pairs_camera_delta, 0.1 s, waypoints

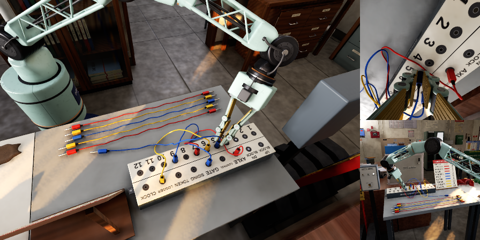R 159 66 721, -38 81 45, 72 57 -40, 13. Base. Camera 700, 5 -62 -79

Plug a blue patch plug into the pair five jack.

position x=+0 y=+0 z=+0 rotation rx=+0.4 ry=+0.7 rz=-0.4 grip=+6 | base forward=+0 left=+0 turn_left=+0.0
